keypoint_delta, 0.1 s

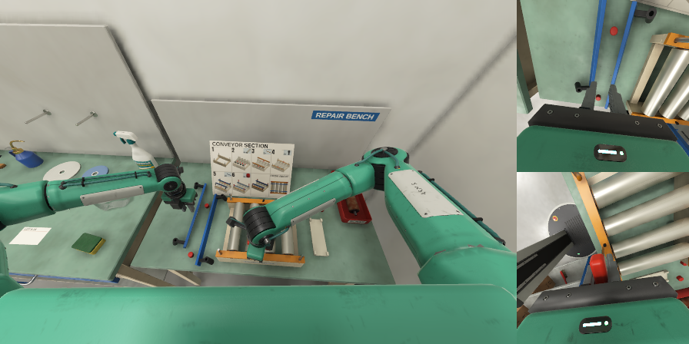R 3 627 184, 0 100 0, 24 0 97, 15. L -290 642 349, 1 100 1, 100 -1 -6, 24. Base. Camera 1674, 0 76 65, 100 0 0

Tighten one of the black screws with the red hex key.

R501500500503500515495500486 B500500500
